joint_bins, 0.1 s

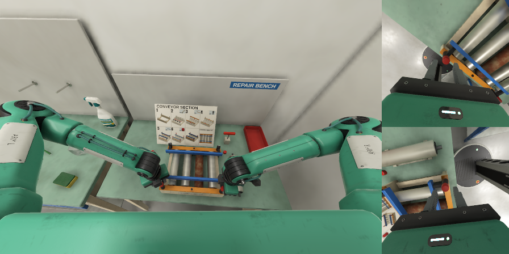R joints 75 43 -119 137 -127 73 17, 310 -162 1033, 0 0 -100, -100 8 0, 40. L joints 84 37 -126 133 57 -66 131, 331 149 1033, 0 -1 -100, 44 -90 1, 40. Torso joints 887. Base. Camera 133 -1 1674, 65 -1 -76, -1 -100 0

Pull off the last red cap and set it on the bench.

127 127 128 127 126 127 128 93 127 127 128 127 127 128 128 92 128 128 128 128
